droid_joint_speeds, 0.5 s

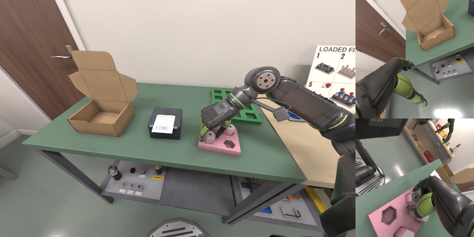R joints 81 61 -60 118 118 -78 -41, 358 -159 910, 9 4 -100, -15 99 3, 28, tips 18 17 124, 19 76 126, 6 44 67, -10 42 58, -21 40 53. L joints -16 77 73 125 95 -110 24, 280 423 1004, 0 0 -100, -100 0 0, 96, tips 15 12 123, 21 -106 124, 4 -106 125, -13 -107 122, -28 -104 102. Torso joints 256. Base. Head -8 41. Camera 103 -11 1232, 74 -10 -66, -14 -99 0

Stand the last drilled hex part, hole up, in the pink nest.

[0.10, -0.04, 0.05, -0.05, 0.07, -0.09, 0.06, 0.71, -0.002, 0.002, 0.000, -0.003, -0.003, -0.001, 0.000, -0.001, 0.008, 0.000, -0.005, 0.008, 0.001, 0.000, 0.005, 0.00, 0.00, 0.00, 0.00, 0.00, 0.00, 0.00, 0.00, 0.000, 0.000, 0.000, 0.000, 0.000, 0.000, 0.000, 0.000, 0.000, 0.000, 0.000, 0.000, 0.000, 0.000, 0.000, 0.000, 0.000, 0.000, 0.000, 0.00, 0.00]
